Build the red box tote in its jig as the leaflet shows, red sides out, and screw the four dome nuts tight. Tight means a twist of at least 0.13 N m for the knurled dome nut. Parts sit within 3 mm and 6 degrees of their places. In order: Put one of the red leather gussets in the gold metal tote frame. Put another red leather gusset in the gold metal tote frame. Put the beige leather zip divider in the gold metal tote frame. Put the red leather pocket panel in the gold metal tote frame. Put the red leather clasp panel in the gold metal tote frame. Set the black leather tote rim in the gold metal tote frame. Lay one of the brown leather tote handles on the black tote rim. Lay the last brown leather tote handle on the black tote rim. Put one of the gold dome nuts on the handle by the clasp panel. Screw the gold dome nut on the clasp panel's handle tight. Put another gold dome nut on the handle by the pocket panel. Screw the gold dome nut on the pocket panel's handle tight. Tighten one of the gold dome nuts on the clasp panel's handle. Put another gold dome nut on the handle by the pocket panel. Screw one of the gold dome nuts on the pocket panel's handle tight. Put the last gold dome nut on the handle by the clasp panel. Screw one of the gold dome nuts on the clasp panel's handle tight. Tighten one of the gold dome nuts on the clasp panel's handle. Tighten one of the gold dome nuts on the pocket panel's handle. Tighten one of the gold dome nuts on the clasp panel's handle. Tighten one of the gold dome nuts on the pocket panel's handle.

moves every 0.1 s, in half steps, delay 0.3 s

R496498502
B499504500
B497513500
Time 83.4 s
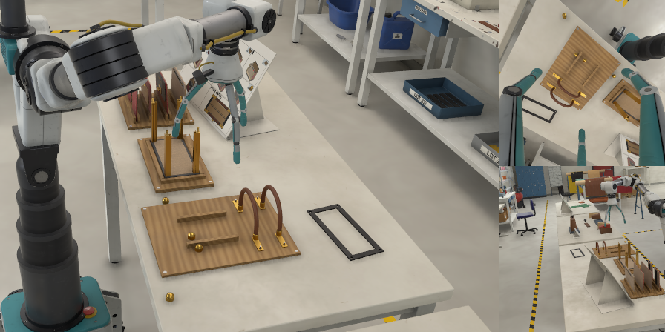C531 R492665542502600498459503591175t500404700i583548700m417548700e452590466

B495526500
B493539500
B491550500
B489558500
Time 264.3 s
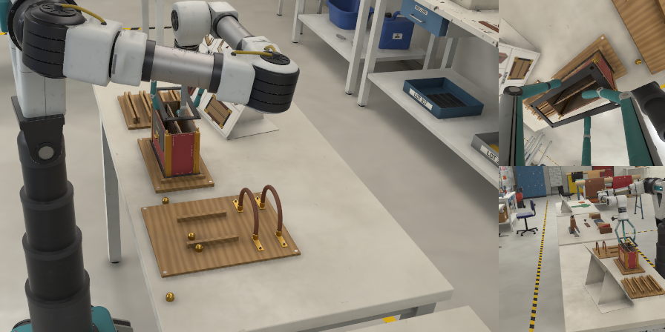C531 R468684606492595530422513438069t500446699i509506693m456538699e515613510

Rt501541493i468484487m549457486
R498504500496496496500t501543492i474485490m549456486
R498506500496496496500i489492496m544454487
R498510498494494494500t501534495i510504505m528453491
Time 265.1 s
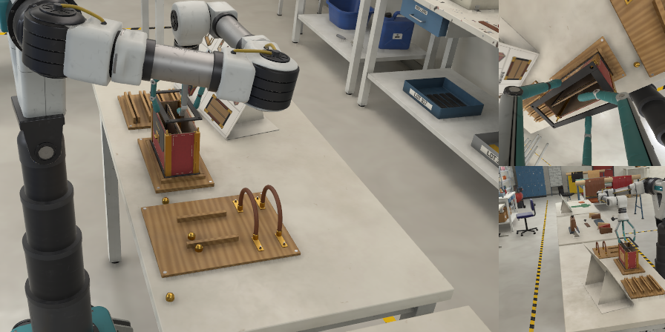C531 R469685606493596527424513436061t500447699i500500689m460540699e515612512

R498506500494494496500t501526497i492496497m530467494
R498506500t501538494i476487491m545459488
Rt501543492i475485490m550456485
Ri485490494m546455486
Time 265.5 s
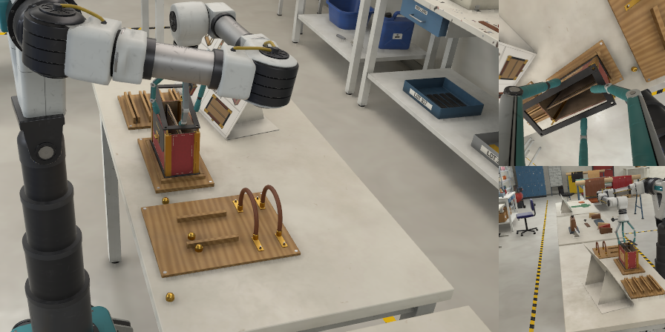C531 R469686605495597523427512433082t500445699i523514697m449534699e515612514

Rt501535495i504501503m533454491
Rt501525498i518510508m517457496
Rt501520499i523514508m511464498
Rt501520499i516510505m512465498
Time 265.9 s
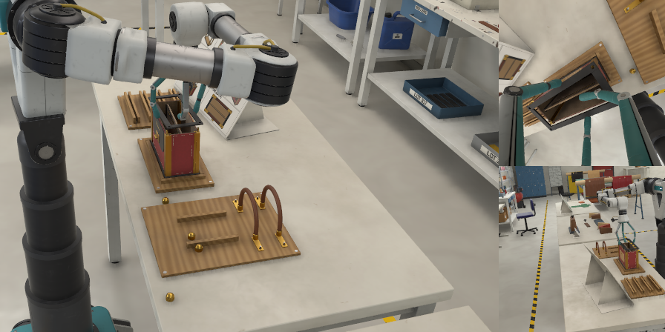C531 R469687605495598522428512431062t500447699i499499688m459540699e515612515

R496498500502502500500t501534495i495497497m530460492
R496498502502504502500t501544492i478487491m546455486
R494500502504506504500i478487491m547454486
R494500502506506504500t501542492i488493495
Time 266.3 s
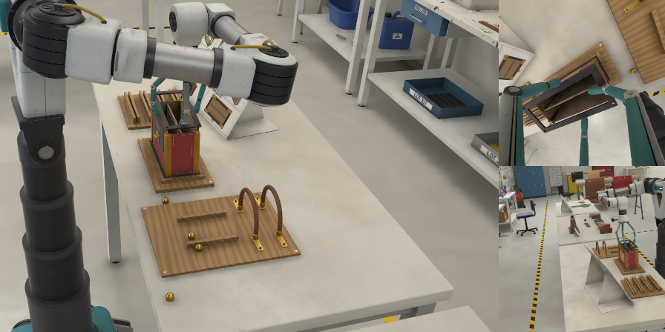C531 R469687605495598522428512431080t500445699i520512697m451535700e515612515

R494502502508508503500t501541493i498499500m542449486
R494502502508508503500t501538493i504502502m537449487
R494500502506508506500t501536494i506504503m534450489
R496500502506506504500t501534495i507504503m531451490
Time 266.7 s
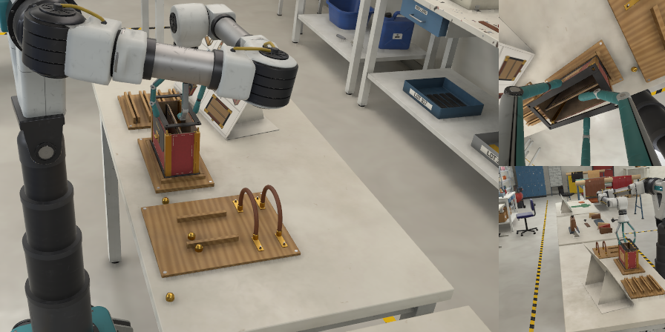C531 R469688605494597524426512433063t500448698i498499688m455539699e515613514

Rt501534495m530451490
Rt501535495i501500501m531450490
R496498502t501538494i496497498m535448488
Rt501540493i493496497m537446487
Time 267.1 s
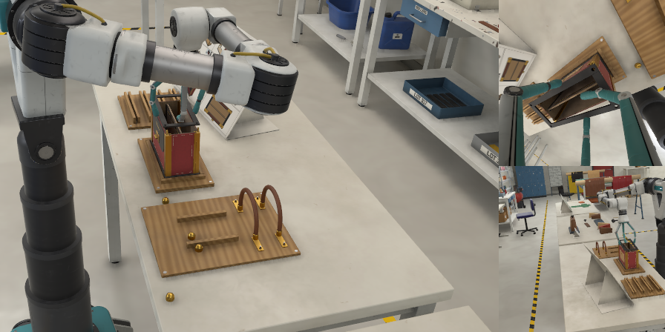C531 R468688606493596528423513437065t500448698i504502691m455539699e515614511

Rt501540493i495497498m536446487
Rt501539494i499500500m534446488
Rt501537494i503502502m531447489
Rt501535495i505503503m529448490
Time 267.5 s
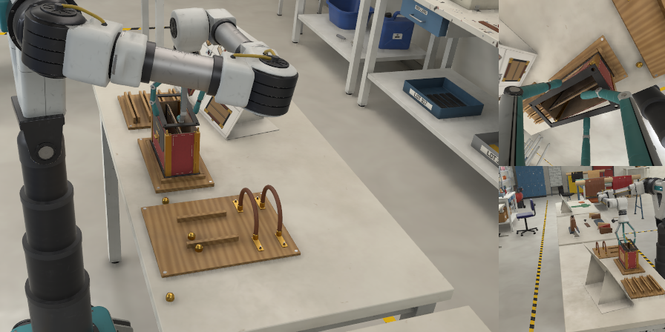C531 R468688606493595529423513438063t500448698i502501690m455539699e515615510

Rt501534495i506503502m528449490
Rt501534495i504502501m527450491
Rt501534495i501501500m528449491
Rt501537494i496498498m531447489
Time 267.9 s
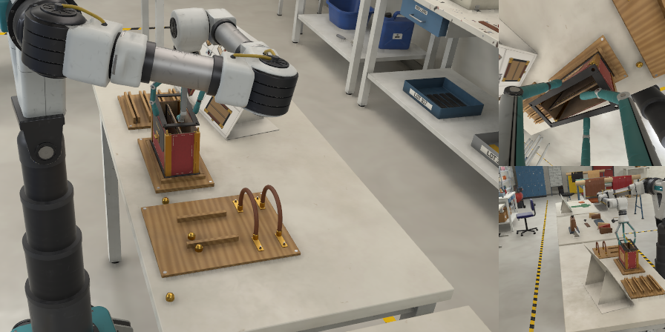C531 R468688606493595529423513438064t500448698i503502691m455539699e515615510

Rt501540493i493496497m534446487
Rt501541493m535445487
Rt501540493i498499499m533445487
R498500500t501538494i502501501m531446489
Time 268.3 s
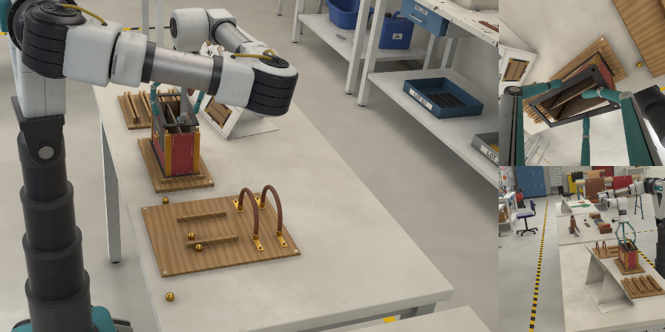C531 R468688606493595529423513438066t500448698i505503692m454538699e515615510

R498500500502498500500t501536495i504503502m529448490
R500502500502494502500t501535495i505503502m528449490
R500502498t501535495
R500502498502492500500t501536495i501500500m529448490
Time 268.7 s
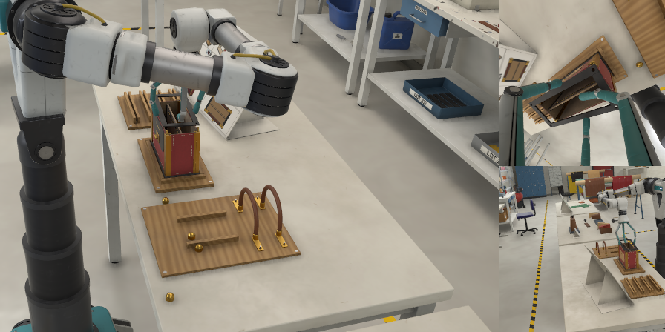C531 R468688606493595529423513438062t500448698i501500689m455539699e515615511

R500500498502494500500t501538494i497498499m531447489
R500500500502494500500t501540493i495497498m533446488
R500500500502496500500t501540493m533445488
Rt501539493i499499499m532445488
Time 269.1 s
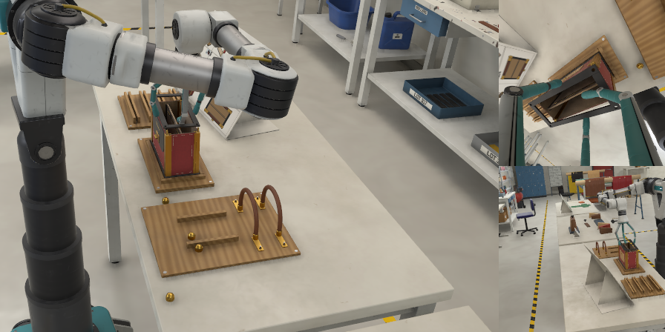C531 R469689606491595530425513435066t500448699i505503691m454539699e515615509

Rt501537494i502501501m530447489
Rt501536495i504502502m528448490
Rt501535495i504502502m527449491
Rt501535495
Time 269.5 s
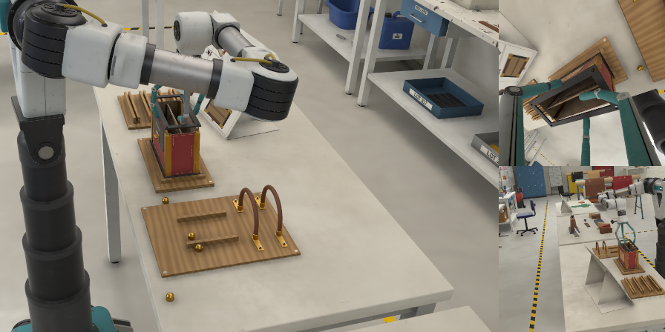C531 R469689606491595530427514434062t500448698i501500689m454539699e515616508

Rt501536495i500500499m529448490
R496498500502500500500t501537494i498499499
R496500500t501538494i497499499m530447489
R496500500502498500500t501539493i497499499m531446488
